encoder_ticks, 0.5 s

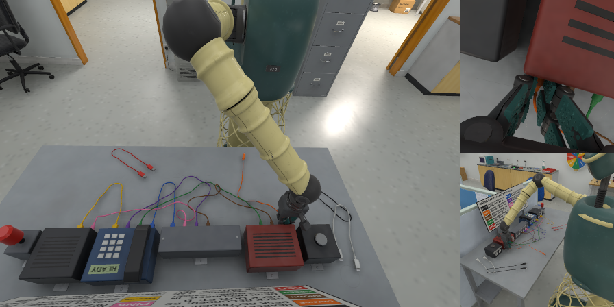R joints 110 10 40 95 -66 -45 65, 730 17 864, -1 0 -100, 1 -100 0, 11. Torso joints 735. Base. Camera 1025 -234 1593, -64 7 -77, 3 100 6
3294,2157,2498,3128,1292,1540,2792,11,735,0,0,2048

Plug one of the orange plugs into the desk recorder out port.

3297,2158,2494,3132,1288,1550,2796,23,734,0,0,2048
